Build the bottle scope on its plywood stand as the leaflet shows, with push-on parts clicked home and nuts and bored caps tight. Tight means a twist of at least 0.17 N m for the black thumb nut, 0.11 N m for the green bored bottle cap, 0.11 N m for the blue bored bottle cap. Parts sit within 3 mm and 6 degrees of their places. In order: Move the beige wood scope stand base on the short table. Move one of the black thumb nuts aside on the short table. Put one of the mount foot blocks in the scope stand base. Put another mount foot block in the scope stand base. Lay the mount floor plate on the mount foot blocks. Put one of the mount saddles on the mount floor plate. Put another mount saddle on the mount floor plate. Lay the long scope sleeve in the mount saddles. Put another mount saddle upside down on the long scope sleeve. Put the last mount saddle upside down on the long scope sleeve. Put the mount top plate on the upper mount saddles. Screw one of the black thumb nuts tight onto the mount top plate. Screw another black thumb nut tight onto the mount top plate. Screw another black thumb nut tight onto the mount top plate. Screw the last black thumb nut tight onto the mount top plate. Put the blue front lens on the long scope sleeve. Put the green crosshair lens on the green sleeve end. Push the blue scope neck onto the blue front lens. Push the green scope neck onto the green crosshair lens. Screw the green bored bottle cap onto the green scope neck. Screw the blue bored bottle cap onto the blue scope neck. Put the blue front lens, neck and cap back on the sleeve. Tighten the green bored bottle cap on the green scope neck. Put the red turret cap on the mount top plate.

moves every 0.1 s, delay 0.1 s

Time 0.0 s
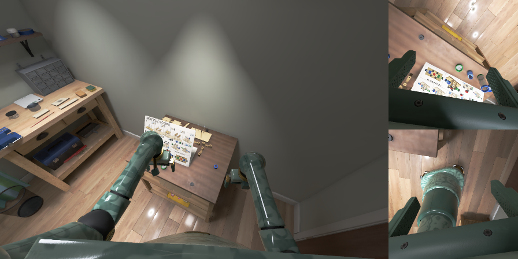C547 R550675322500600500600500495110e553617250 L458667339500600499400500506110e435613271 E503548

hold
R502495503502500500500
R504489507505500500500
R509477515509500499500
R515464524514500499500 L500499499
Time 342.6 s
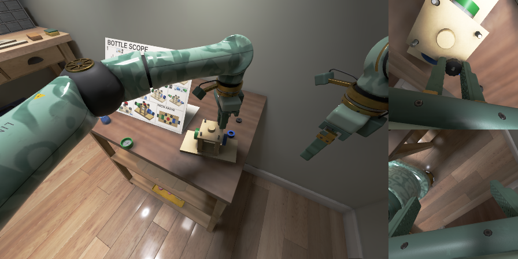C547 R576579311499600501581500559108e628527260 L521591342500600500510500599023e455539311 E503548

L500500499500555500500
L500500498500555500500
L500500498500555500500
L500500499500555500500
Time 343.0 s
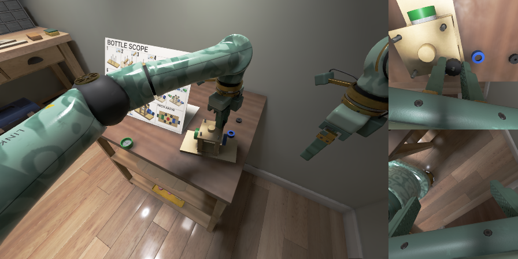C547 R576579311499600501581501559108e628527260 L521591342500600499574500567023e456543310 E503548

L500500499500554500500
L500500499500554500500
L499500499500555500500
L499500499500555500500
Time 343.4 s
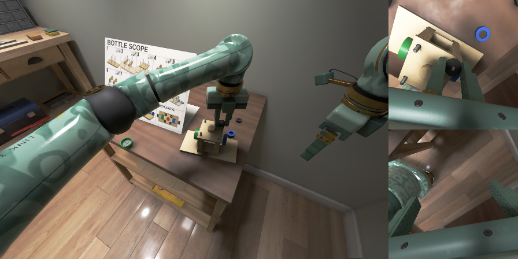C547 R576579311499600501581500559108e628527260 L521591342500600499600500491023e458548310 E503548

L499500499500554500500
L499500499500554500500
L499500499500555500500
L499500499500555500500
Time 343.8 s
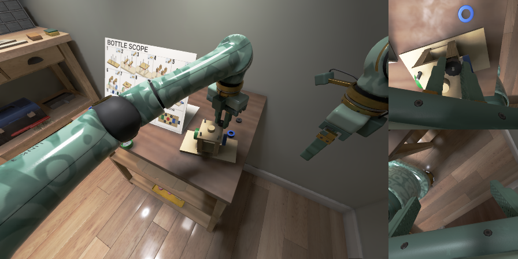C547 R576579311499600501581501559108e628527260 L521591342499600499551499414023e460554308 E503548

L499500499500554500500
L499500500500551500500
L499500500500532500500
hold
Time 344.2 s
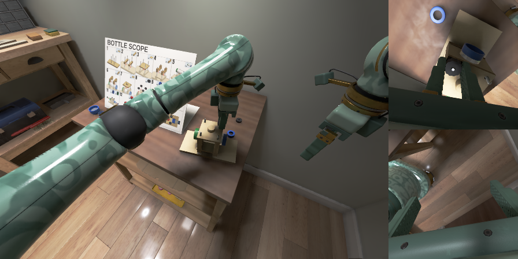C547 R576579311499600501581500559108e628527260 L521591342499600499483499401023e462557307 E503548

hold
hold
L499500500500500501515
L499500500500500501508
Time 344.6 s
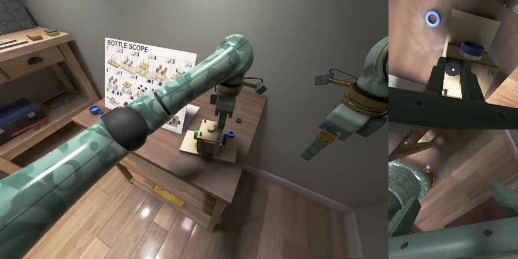C547 R576579312499600501581500559108e628527260 L521591342499600499474499403024e462557307 E503548

L500500499500500500500
hold
L500498499500487500500
L500495499500465500500
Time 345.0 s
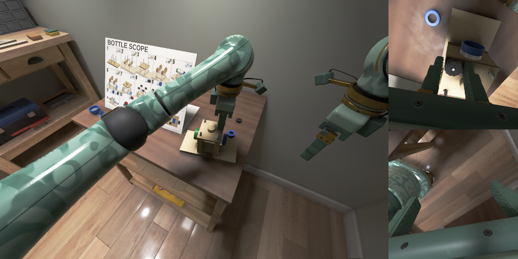C547 R576579311499600501581500559108e628527260 L521592342499600499476499403031e462557307 E503548

L500493500500451500500
L500494499500447500500
L500496499501445500500
L500498499501445500500
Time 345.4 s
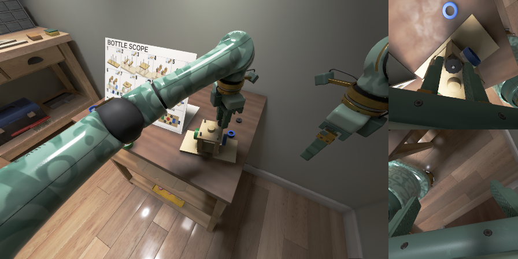C547 R576579311499600501581500559108e628527260 L521590342499600498538499407031e460552308 E503548

L500499500500445499500
L500499500500446499500
L500499500500446500500
L500499499500446500500
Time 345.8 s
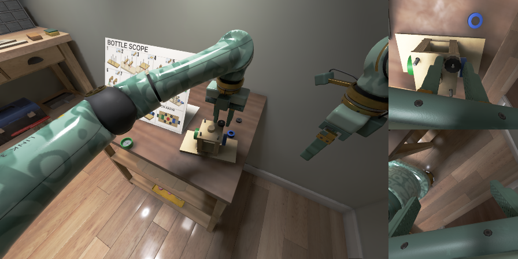C547 R576579311499600501581500559108e628527260 L521589342500600499594500466031e458547310 E503548

L500499499500445500500
L500499499500445500500
L500499500500446500500
L500499500500446499500
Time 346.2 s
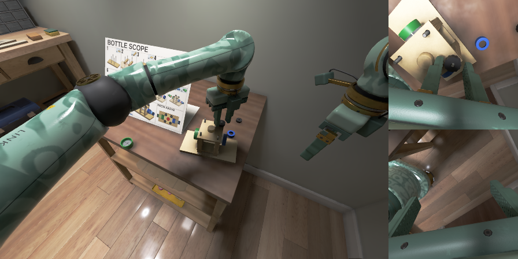C547 R576579311499600501581500559108e628527260 L521589342500600499583500556031e456541310 E503548

L500499499500446499500
L500499499499445500500
L500499499499445500500
L500499499500446500500
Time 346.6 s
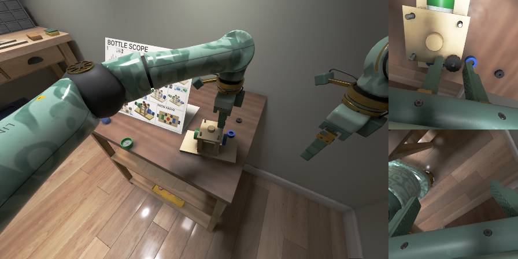C547 R576579311499600501581500559108e629527260 L521589342501600499525500597031e456537311 E503548

L499499500500446500500
L500499499500446500500
L500499499500445500500e502482497
L500500499500446500500
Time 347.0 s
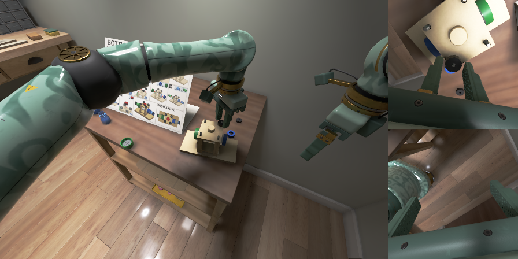C547 R576579311499600501581500559108e629527260 L521589342500600500445500584031e456531310 E503548

L499500500500446500500
L499501500500446500500
L500503499500445500500
L500505499500445500500
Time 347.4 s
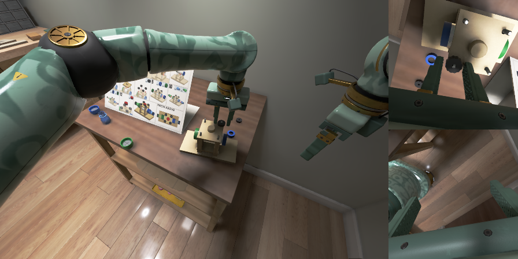C547 R576579311499600501581500559108e628527260 L521590342499600500400499506031e458524308 E503548

L500504499500458499469e500497499
L499501500500481499500e498501501
L499500500500495500500
hold
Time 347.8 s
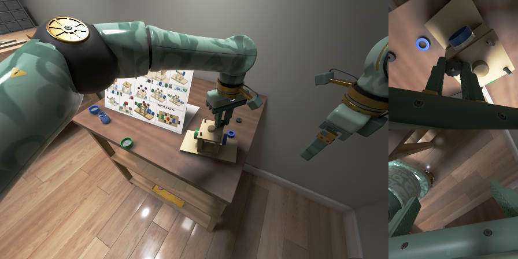C547 R576579311499600501581500559108e629527260 L521591342499600500409499458024e459523308 E503548

L500500500500513500500
L500500500500535500500
L500500500500550500500
L500500500500555500500
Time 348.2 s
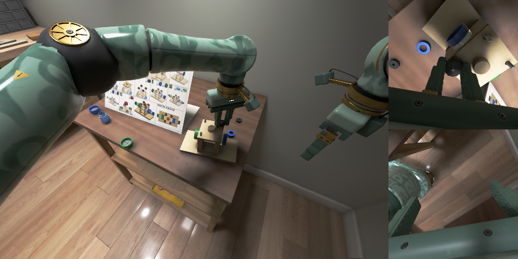C547 R576579311499600501581500559108e629527260 L521591342499600500401499490023e458526309 E503548

L500500499500556500500
L500500499500556500500
L501500499500555500500
L501500499500555500500
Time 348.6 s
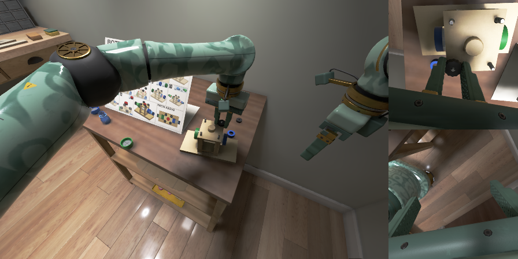C547 R576579311499600501581500559108e629527260 L521591342500600500426500567023e456533310 E503548

L501500499500556499500
L501500499500555499500
L501500499500556500500e501511500
L501500498500555500500
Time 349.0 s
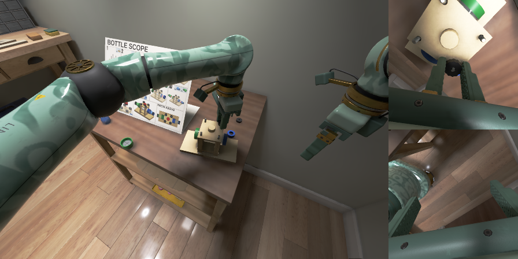C547 R576579311499600501581500559108e629527260 L521591342500600500499500600023e455538311 E503548

L501500498500556500500
L501500499500556500500
L500500498500555500500
L500500498500555500500
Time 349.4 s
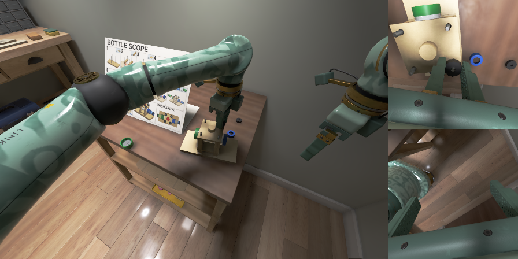C547 R576579311499600501581500559108e628527260 L521592342500600499566500575023e456543310 E503548

L500500499500556500500
L500500499500555500500
L500500499500555500500
L499500499500555500500
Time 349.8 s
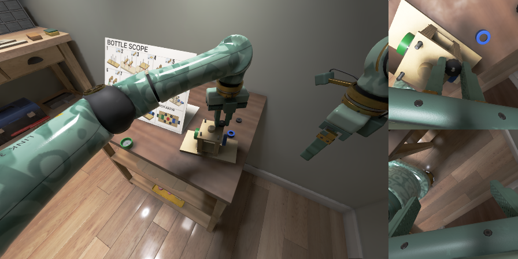C547 R576579311499600501581500559108e628527260 L521592342500600499600500501023e457548310 E503548

L499500499500555500500
L499500499500555500500
L499500499500555500500
L499500500500554500500
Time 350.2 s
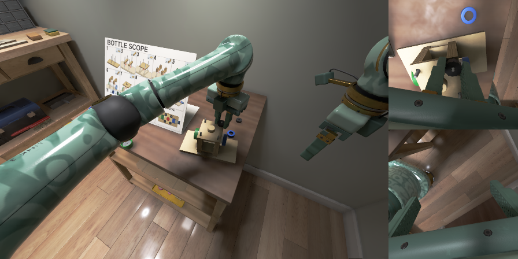C547 R576579311499600501581500559108e628527260 L521592342499600499568499426023e459552309 E503548

L499500500500555500500
L499500500500555500500
L499500500500542500500
L499500500500520500500
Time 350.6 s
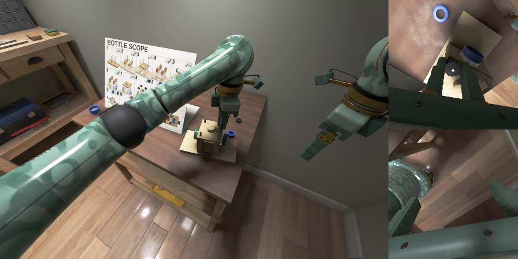C547 R576579311499600501581500559108e628527260 L521592342499600499484499401023e462557307 E503548

hold
hold
L499500500500500500514
L499500500500500500508
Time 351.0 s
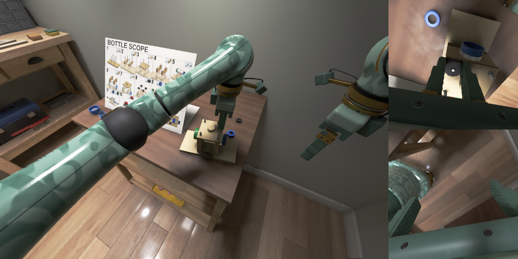C547 R576579311499600501581500559108e628527260 L521592342499600499474499404024e462558307 E503548

hold
hold
L500499499500496500500
L500496499500477500500
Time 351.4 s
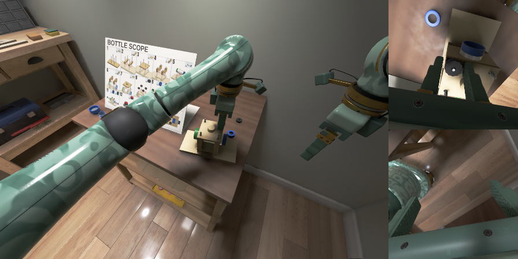C547 R576579311499600501581500559108e628527260 L521592342499600499473499404031e462558307 E503548

L500494499500456500500
L500494499500447500500
L500495499500446500500
L500497500500445500500
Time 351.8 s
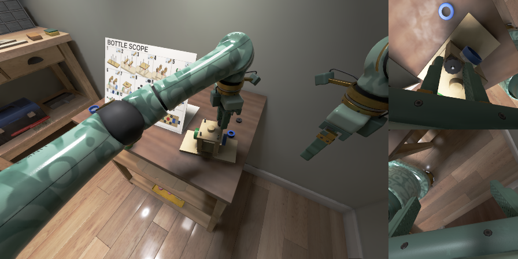C547 R576579311499600501581500559108e628527260 L521590342499600499528499404031e461553308 E503548

L500498500500445500500
L500499499500446500500
L500499499500446500500
L500499499500446500500
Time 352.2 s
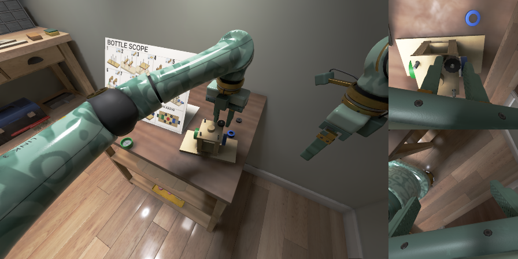C547 R576579311499600501581500559108e628527260 L521590342500600499590500456031e458548310 E503548

L500499499500445500500
L500499500500445500500
L500499500500446500500
L499499500500446500500
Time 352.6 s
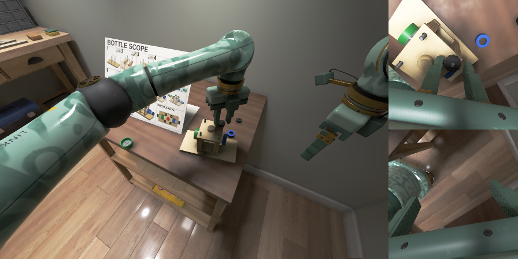C547 R576579311499600501581500559108e628527260 L521589342500600499589500547031e457541310 E503548

L499499499500445500500
L500499499500446500500
L501499499500446500500
L500499500500446500500
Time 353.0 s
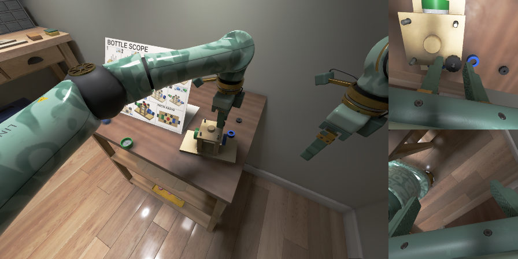C547 R576579311499600501581500559108e628527260 L521589342500600500535500594031e456537311 E503548

L500499499500445499500
L500499499500445499500
L500500499500446500500
L500499500500446500500
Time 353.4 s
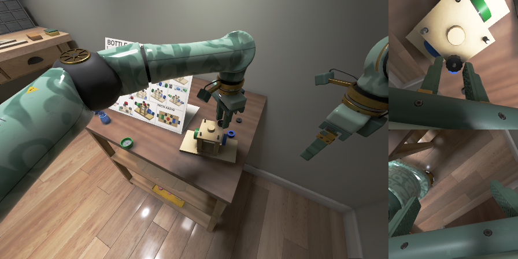C547 R576579311499600501581500559108e629527260 L521589342500600500445500584031e456531310 E503548

L500499500500446500500
L499501499499446500500e504485496
L499502499500445499500
L500503499500445500500
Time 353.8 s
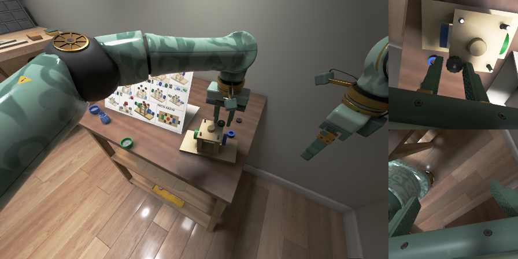C547 R576579311499600501581500559108e628527260 L521590342499600500401499516031e458524309 E503548

L500505499500449500469
L500503500500469500500
L500501499500489499500
hold
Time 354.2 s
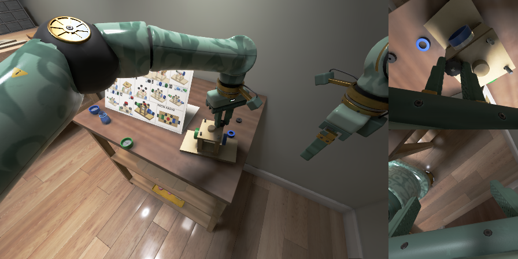C547 R576579311499600501581500559108e628527260 L521591342499600500409499459024e459522308 E503548

L500501499500505500500
L500501499500524500500
L500501499500544500500
L500501499500554500500
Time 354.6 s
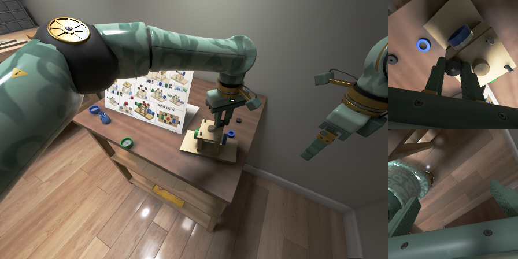C547 R576579311499600501581500559108e629527260 L521591342499600500402500480024e458525309 E503548

L500501499500556500500
L500501499500556500500
L500501499500556500500
L501501499500556500500
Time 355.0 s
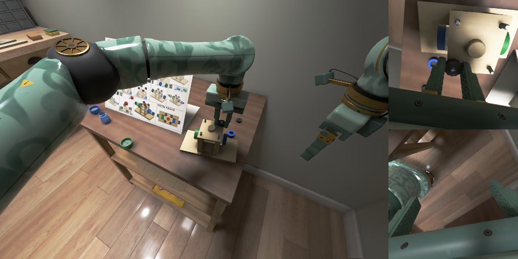C547 R576579311499600501581500559108e629527260 L521592342500600500413500550024e456530310 E503548

L501501499500556500500
L501501499500556500500
L501500499500556500500
L501500499500556500500
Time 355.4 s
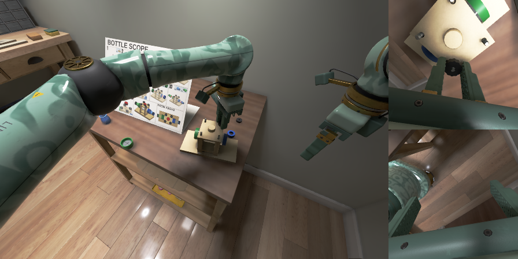C547 R576579311499600501581500559108e629527260 L521592342501600500479500598024e455536311 E503548

L501501499500555500500
L501501498500556500500
L501501498500556500500
L500501498500557500500
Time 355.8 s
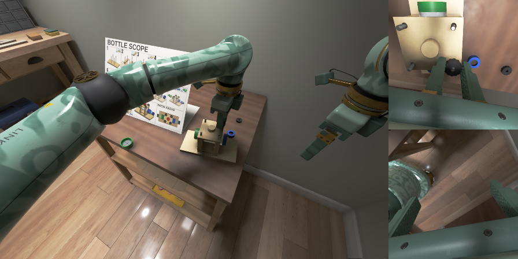C547 R576579311499600501581500559108e629527260 L521592342500600499557500582024e456542310 E503548

L500501499500556500500
L500501499500556500500
L500501499500556500500
L499501499500556500500
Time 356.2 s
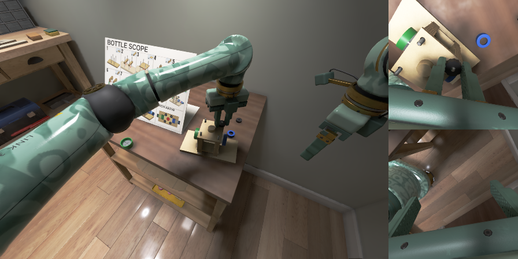C547 R576579311499600501581500559108e628527260 L521592342500600499599500512024e458547310 E503548

L499501499500556500500
L499501499500555500500
L499501499500556500500
L498501500500556500500
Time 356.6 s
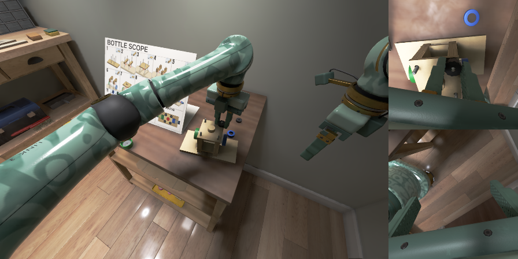C547 R576579311499600501581500559108e628527260 L521592342499600499569500427024e460553308 E503548

L498501500500555500500
L498501500500556500500
L498501500500552500500
L498501500500532500500
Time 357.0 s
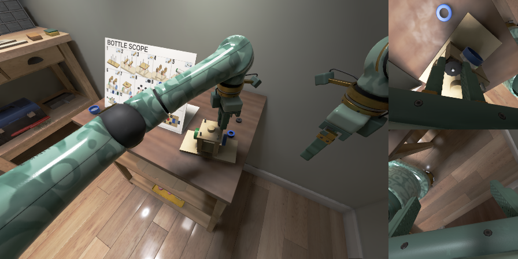C547 R576579311499600501581500559108e628527260 L521592342499600499502499400024e461556307 E503548

L498501501500512501500
hold
hold
L498501501500500500514
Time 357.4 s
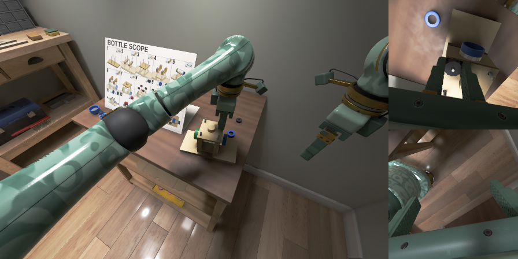C547 R576579312499600501581500559108e628527260 L521592342499600499474499403024e463558307 E503548

L498501501500500500507
hold
hold
L500498499500496500500
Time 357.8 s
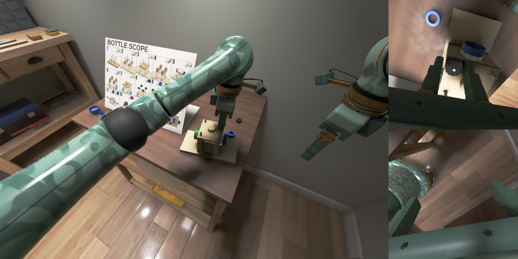C547 R576579311499600501581500559108e628527260 L521592342499600499474499403031e462558306 E503548

L500496499500476500500
L499494500500455500500
L499494500500445500500
L500495499500443500500
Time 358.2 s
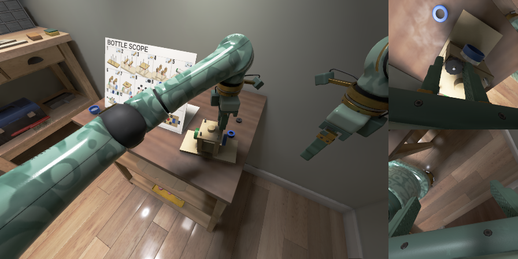C547 R576579311499600501581500559108e628527260 L521591342499600499520499402031e460553308 E503548

L500497499500443500500
L500499499500443500500
L500499500500443500500
L500499500500443500500
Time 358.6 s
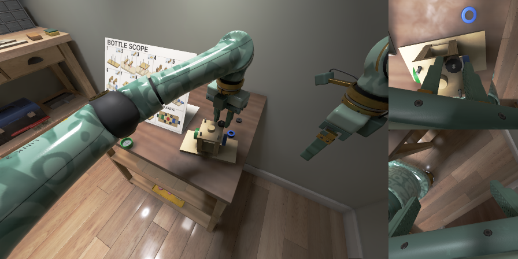C547 R576579311499600501581500559108e628527260 L521590342499600499582500443031e459549309 E503548

L500499499500442500500
L500499499500443500500
L500499500500443500500
L500499499500443500500
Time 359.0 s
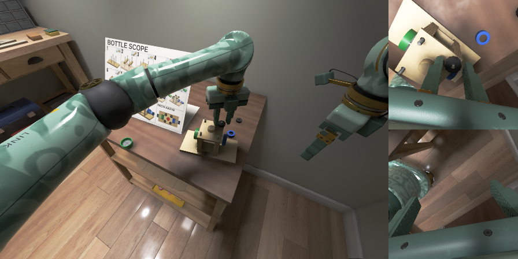C547 R576579311499600501581500559108e628527260 L521590342500600499593500537031e457542310 E503548

L500499499500443500500
L500499499500443500500
L500499500500443500500
L500499500500443500500
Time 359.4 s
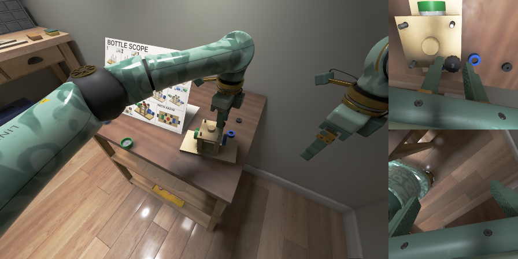C547 R576579311499600501581500559108e628527260 L521590342500600499532500595031e456537311 E503548

L499499500500443500500
L499499499500444500500
L500499499500443500500e502484498
L500500499500443500500
